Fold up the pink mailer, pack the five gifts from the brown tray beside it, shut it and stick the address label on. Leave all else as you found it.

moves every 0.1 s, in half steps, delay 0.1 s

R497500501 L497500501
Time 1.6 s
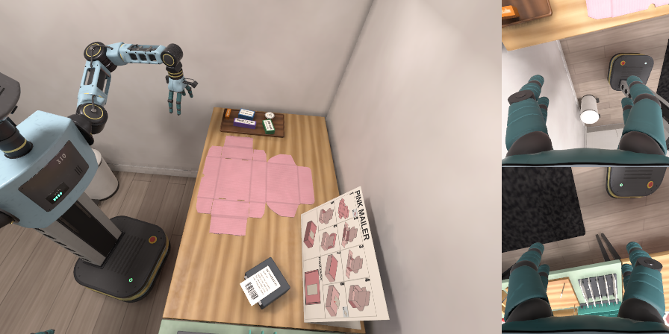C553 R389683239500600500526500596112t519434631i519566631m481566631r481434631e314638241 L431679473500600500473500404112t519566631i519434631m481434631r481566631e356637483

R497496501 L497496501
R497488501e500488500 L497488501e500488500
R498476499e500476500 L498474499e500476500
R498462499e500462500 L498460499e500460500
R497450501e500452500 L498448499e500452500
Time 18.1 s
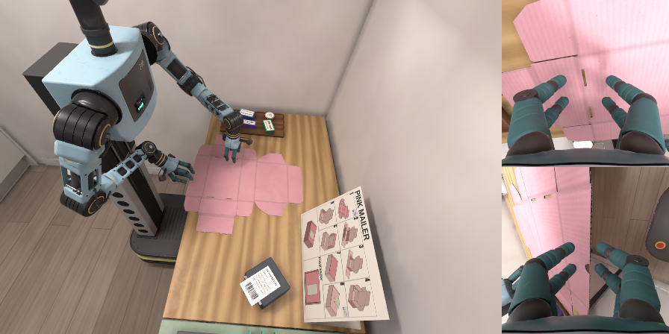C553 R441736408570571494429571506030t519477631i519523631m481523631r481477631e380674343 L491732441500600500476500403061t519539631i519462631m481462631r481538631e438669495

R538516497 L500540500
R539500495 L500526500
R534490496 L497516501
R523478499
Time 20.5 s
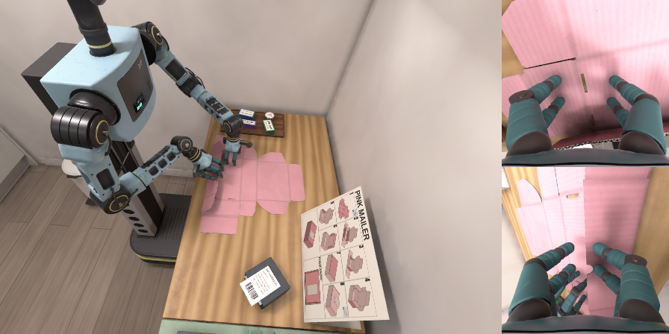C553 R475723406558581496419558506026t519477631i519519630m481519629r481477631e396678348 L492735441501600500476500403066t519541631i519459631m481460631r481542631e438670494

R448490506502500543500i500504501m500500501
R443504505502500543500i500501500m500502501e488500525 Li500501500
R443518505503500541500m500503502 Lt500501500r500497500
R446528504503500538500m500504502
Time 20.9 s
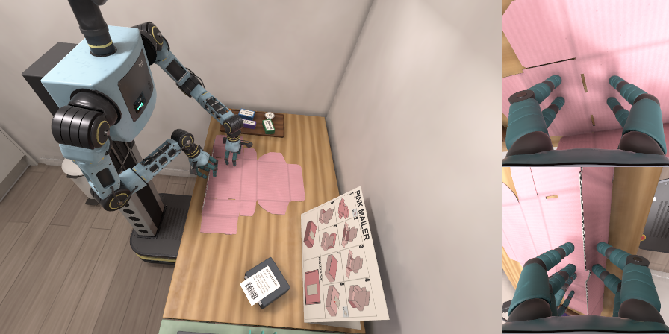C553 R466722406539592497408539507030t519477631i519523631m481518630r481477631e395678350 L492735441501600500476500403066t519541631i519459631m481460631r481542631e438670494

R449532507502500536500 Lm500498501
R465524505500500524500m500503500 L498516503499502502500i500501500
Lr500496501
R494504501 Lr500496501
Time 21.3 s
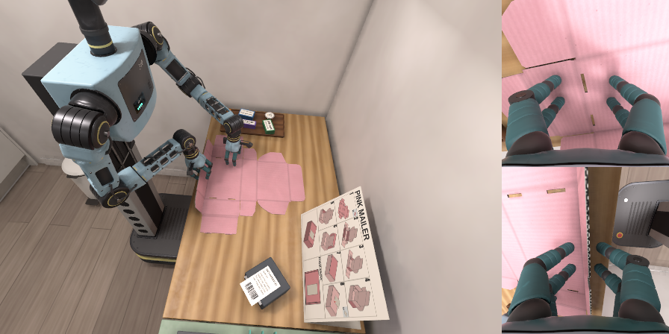C553 R458726407522598498403522507030t519477631i519523631m481522632r481477631e394678353 L492735441500600500476500403066t519541631i519459631m481460631r481542631e438670494

Li500502500m500498500r500496500
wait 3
Lt499500500r500496500
R503502502
Li500503500
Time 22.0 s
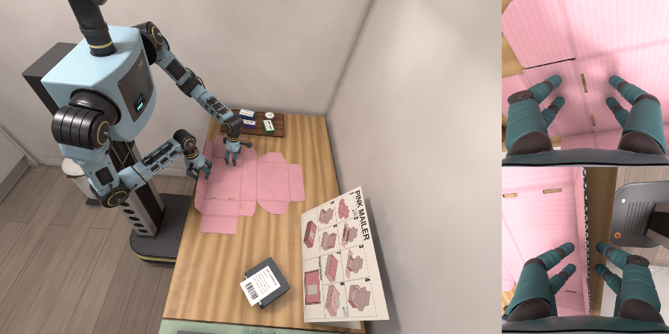C553 R458727407521598498402521507030t519477631i519523631m481523631r481477631e394678353 L492735441500600500476500403066t518541631i519459631m481460631r481541631e438670494

Lm500498501
hold
hold
R505506493500496490500t500506500i500495500m500494500r500506500 L498486503
R507510490500492483500 L505460503i500504500
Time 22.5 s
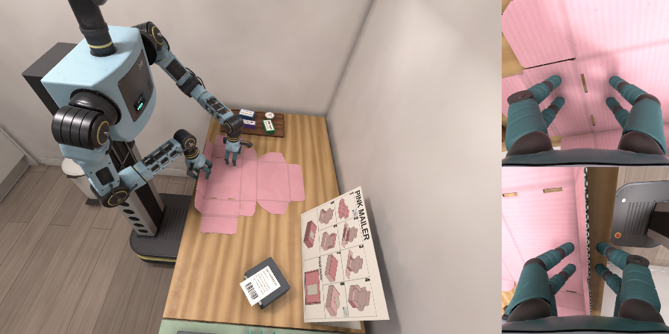C553 R458727407521598498403521507030t519477631i519523631m481523631r481477631e394678354 L492735441500600500476500403066t518541631i519459631m481460631r481541631e438670494

R507508490500492483500t500506500i500495500m500494500r500506500 L541444514493498500500i500502500r500498500
Rt500506500i500495500m500494500r500506500 L580442525484492499500t501500500i500499500m500501500r500502500
Rt500506500i500495500m500494500r500506500 L595460538470484499500
Rt500506500i500495500m500494500r500506500 L591474545452478499500e511482530
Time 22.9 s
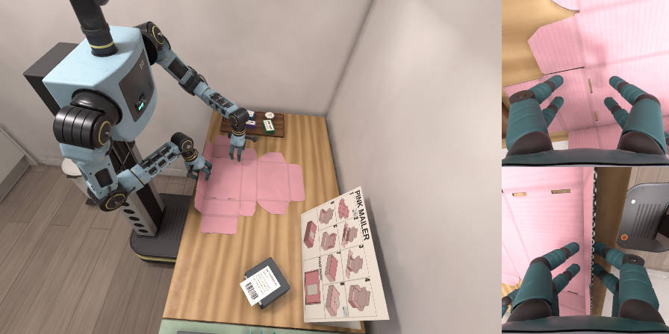C553 R459728406529596499404529503015t519485631i519517631m481516631r481484631e393678350 L500727444500600495478495403064t518541631i519461631m481458632r481538631e440668495

Rt500506500i500495500m500494500r500506500 L574484548442474497500
Rt500506500i500495500m500494500r500506500 L561488549436472495500i500499500r500501500
Rt500506500i500495500m500499500r500506500 L551492547436470495500
Ri500495500r500506500 L548494547436470495500
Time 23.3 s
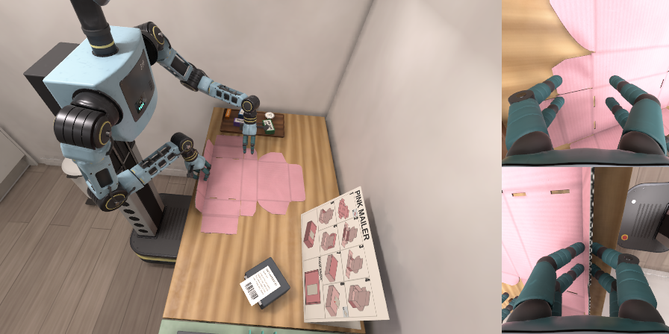C553 R460728406529596499404529503003t519493632i519511631m481510632r481491631e392678350 L512724451504593464491464407065t519541631i519460631m481459632r481540631e441666500

Rt500500499 L547496544436468495500
Rt500508495i500487494m500484493r500512494 L549496545436468495500
Rt500516491i500475486m500473486r500522486 L547498544436468495500
R498498499t500522487i500468477m500467478r500530477 L547498544436470495500
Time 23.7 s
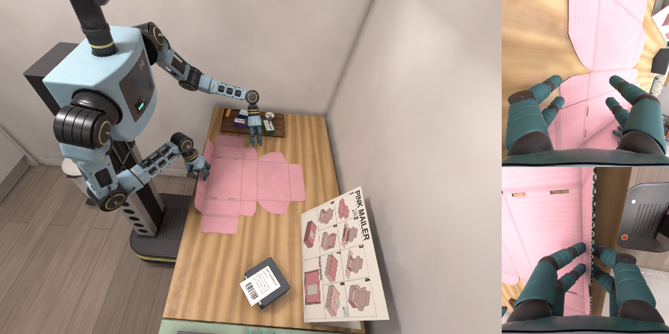C553 R460728406529596499404529504000t519495630i519509631m481509631r481495631e392678350 L522723459516571431507430429065t519541631i519460631m481459632r481540631e438667501

R501478498i500469479m500468480r500530479 L546498543437470496500
R506454499498502499500t500520488r500529479 L543500536440472496500
R510436500499502497500 L529512507458480498500
R513430499501502496500e508502517 L515526479477488499500
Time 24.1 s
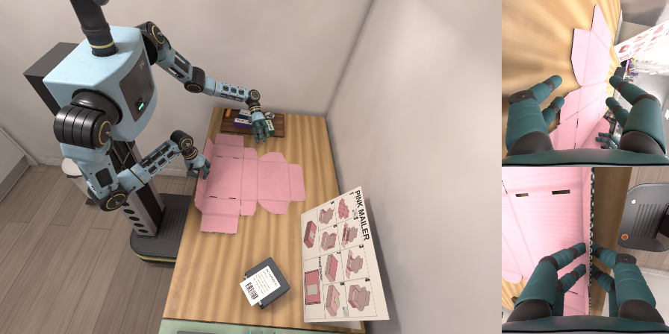C553 R460724406529596499404529504000t519496630i519508631m481508631r481496631e393678350 L529723465528546416513411456065t519541631i519460631m481459632r481540631e444666497

R513428499501502496500 L504526469
R510426500499504494500
R512426501499504494500
R511430502499504494500 L496500495
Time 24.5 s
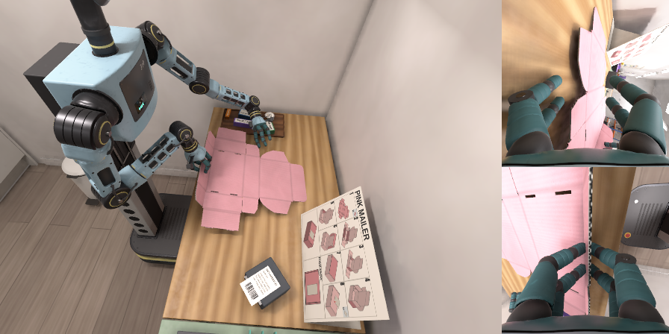C553 R462712406532595498405532505000t519496630i519508631m481508631r481496631e394678352 L530726461531540414514408463065t519541631i519460631m481459632r481540631e450663492

R509450501 L492500476
R503474499499502497500 L485500451
L481500432
L478498422
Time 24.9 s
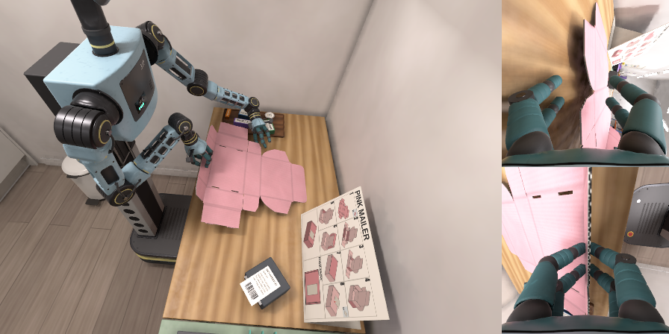C553 R464704407533594498406533506000t519496630i519508631m481508631r481496631e397679355 L529727457531541414515409462065t519541631i519460631m481459632r481540631e448665491

L479498420
L478500422
L478500422
R498502499 L479500428
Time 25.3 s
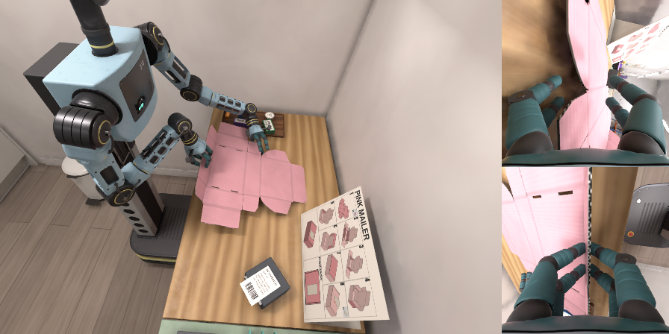C553 R464704407534594498406534506000t519496630i519508631m481508631r481496631e397679355 L526727444531541414515409462065t519541631i519460631m481459632r481540631e441670488

R498522499501500503500t500519489i500469479 L486498447
R500544500502500508500 L491498470m500501499
R501562498501500513500
R501568498502500516500e497498505
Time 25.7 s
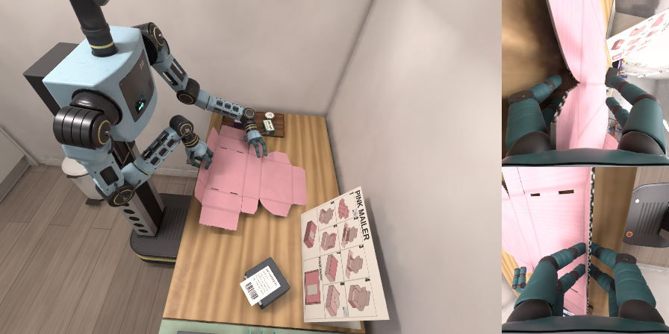C553 R464708406531595498405531507000t519496630i519508631m481507631r481495631e397679354 L524727436531541414514409462065t519541631i519460631m481460631r481540631e438673485

R501570498502500516500
R498570499502500516500
R497570498500500514500
R498566496500500514500
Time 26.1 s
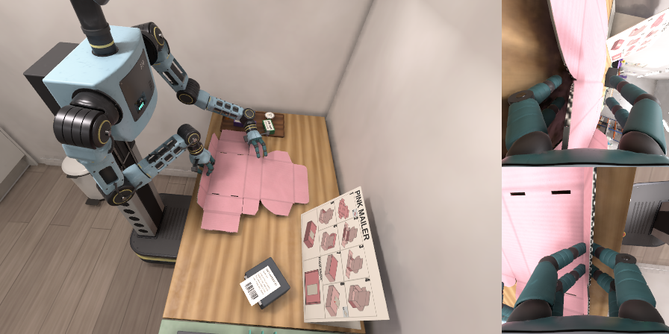C553 R464720407522597499403522507000t519496630i519508631m481507631r481495631e397679355 L524727436531540414514408462065t519541631i519460631m481460631r481540631e438672484

R498548496 L498498499
Rt500518490i500468478m500470480 Lm500499501
R497508498
hold
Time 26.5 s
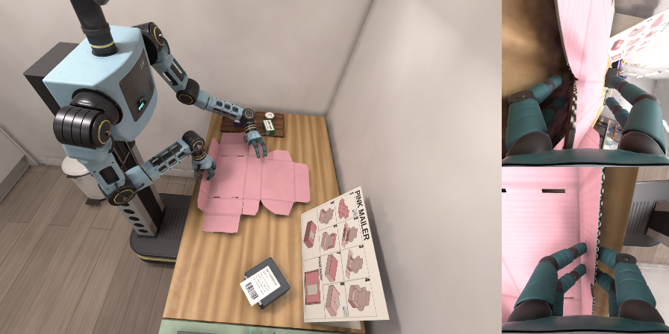C553 R464728407517598499402517507000t519496630i519509631m481508631r481495630e398679355 L524727435532540414514408463065t519541631i519460631m481460631r481540631e437673484

hold
Rt500509496i500482491m500483492r500516492
Rt500500499i500499500m500499500r500499500
Rt500498500i500502500m500502500r500498500
R499498497t500496500i500504499m500504499r500496500
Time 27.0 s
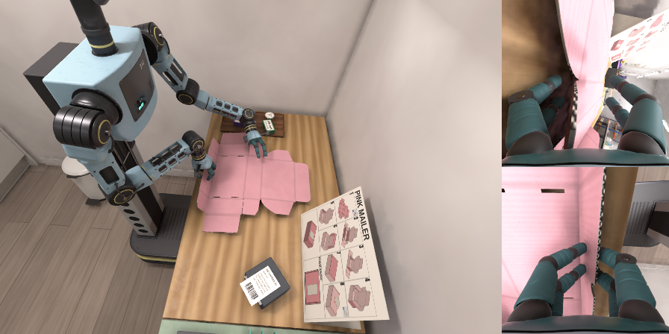C553 R464728407517598499402517507000t519494630i519511632m481510632r481494630e398679356 L524727435532540414514408463065t519541631i519460631m481459632r481540631e437673484

Rt500489501i500509499m500509499r500489500 Lm500500499
Rt500478501i500523499m500522499r500474500
Rt500469501i500528500m500528500r500462498
Rt500476500i500521500m500522500r500474500
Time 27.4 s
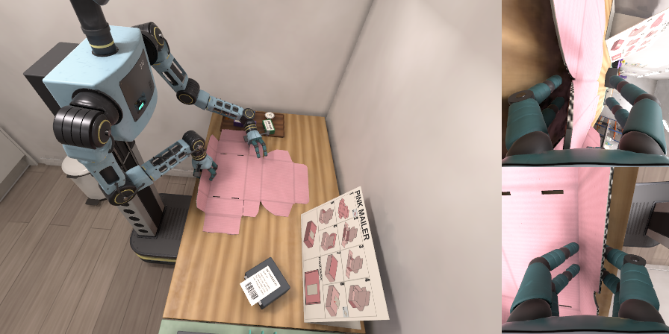C553 R464728406517599499402517507029t519479631i519524632m481523631r481478631e398679356 L524727435531540414514408462065t519541631i519460631m481460631r481540631e437672484

Rr500487500
Rr500498501
hold
Rr500501500
hold
R498502499
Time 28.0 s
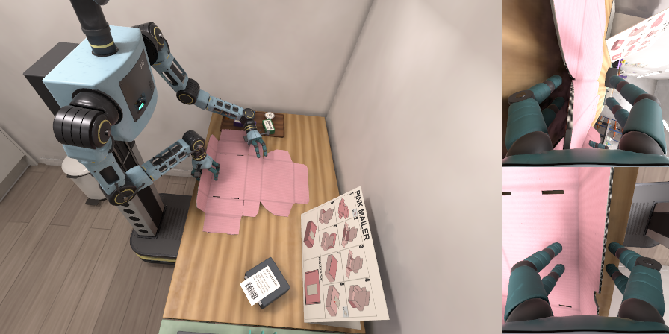C553 R464727406517599498402517507064t519460631i519540631m481540631r481459631e398679356 L524727435531540414514409462065t519541631i519460631m481460631r481540631e437672484

R507514497500500510500
R525534495503500528500
R531546497502500536500
R524548500503500528500 Lm500499501
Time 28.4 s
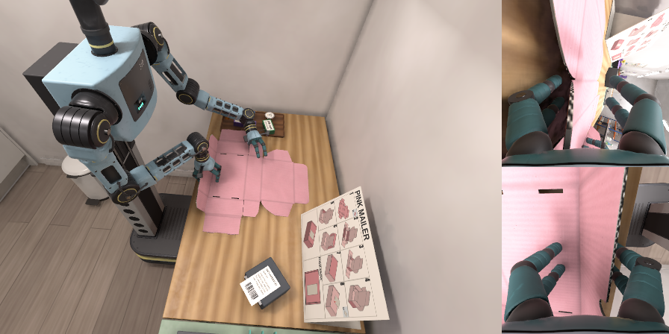C553 R466731406509600499401509507064t519460631i519540631m481540631r481460631e401679357 L524727435531540414514409462065t519541631i519460631m481460631r481540631e437672484

R510538500e522498517 L493498500505510486500
L478494500513528460500m500500501
L467492499521546434500
Rt500499501r500497501 L461494500525556420500m500502500
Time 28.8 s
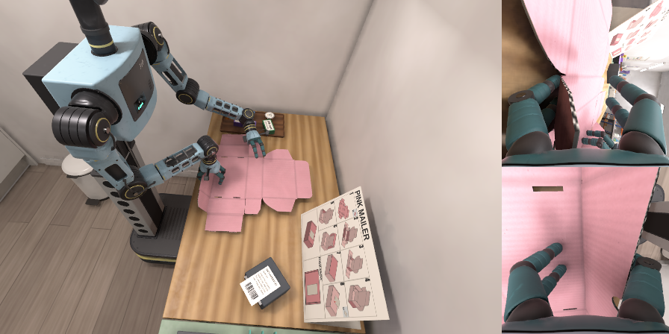C553 R468734407502600500400502507064t519460630i519540631m481540631r481462630e407678361 L521726435528539413493410457066t519541631i519459631m481458632r481540631e437672485

L463494501523554424500
Rr500496502 L464490502516546434500m500501499
L468488505511540442500i500506500
Rr500495502 L469486506507536447500i500509500
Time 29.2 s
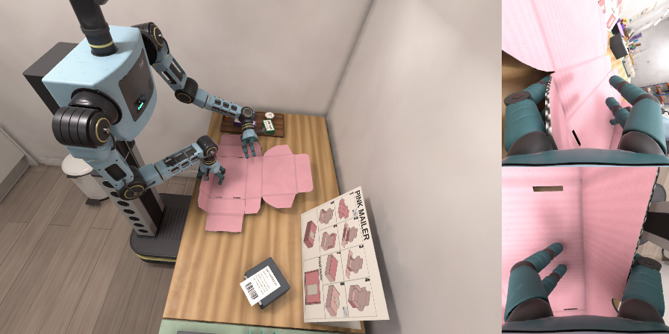C553 R469734407503600500400503507063t519461631i519540631m481540631r481463630e406679360 L516725436520539410446428457074t519541631i519451630m481460631r481540631e435673487

Rt500498502r500494502 L469488506506536448500i500513501
Rr500493502 L469490506503534449500i500515501
Rt500497502 L469492506502534451500i500518501
Rt500497501r500492501 L469494506502532451500i500519501
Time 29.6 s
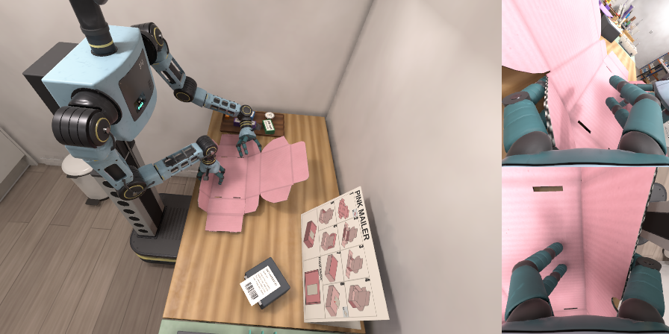C553 R468734407503600500400503507063t519461632i519540631m481540631r481462631e406679360 L511724437514537408423446466075t519541631i519450630m481459631r481540631e434673489

Rt500497500 L464496507502538443500i500520500
L456498511504548430500i500519500
Rr500492500 L449504514505554419500i500517499
Rr500492500 L447512517505554411500
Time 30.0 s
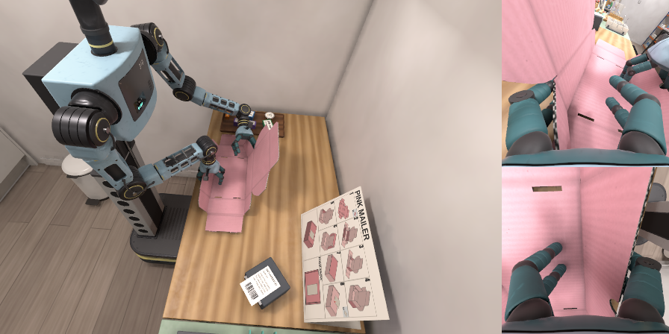C553 R468735407503600500400503507064t519460632i519540631m481540631r481461632e406679360 L505724439506536407404477485064t519541631i519461631m481458631r481540631e433673490

Rt500498500r500492500 L449520518503548410500m500503500e478500521
L452528518501544409500i500509499
Rr500491501 L459530513500536422500i500509499
Rr500490501 L469528510499526444500i500511499
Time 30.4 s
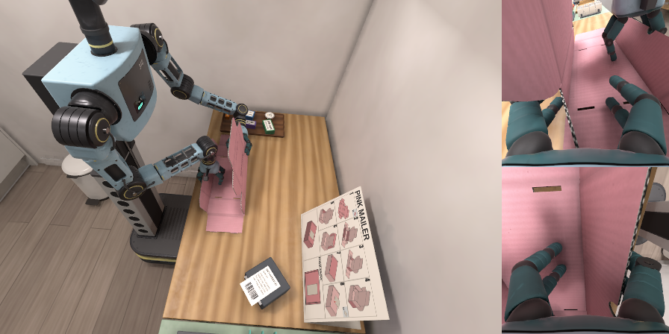C553 R468735407502600500400502507064t519460631i519540631m481540631r481461631e406679360 L497727443499537407407533514066t519541631i519459631m481459631r481540631e429673494

Rt500498500 L489510502500508483500
L509498497503490528500
L531488490503474563500i500516499r500505500
Rt500502500i500496500m500496500r500502501 L545478484502462586500r500505500
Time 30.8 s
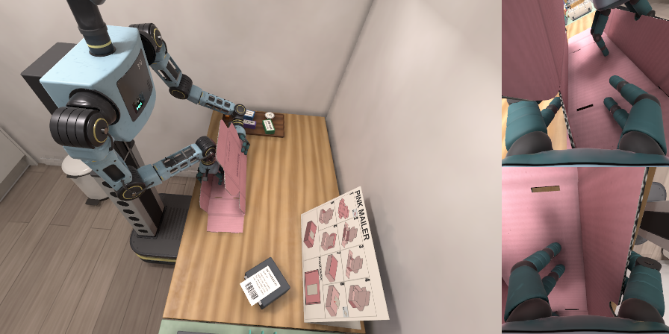C553 R468735407503600501400503507065t519459631i519540631m481540631r481460631e406679360 L496727443498536407407533515066t519541631i519459631m481458631r481538631e429673494

Rt500505500i500492500m500492500r500508500 L547478481501458588500i500513499r500502500
Rm500493500r500506500 L540484481500460575500m500500501
Rt500504500r500506500 L534490482497464561500i500506500m500499500r500499500
Ri500498499r500504500 L530494484497466554500i500502500
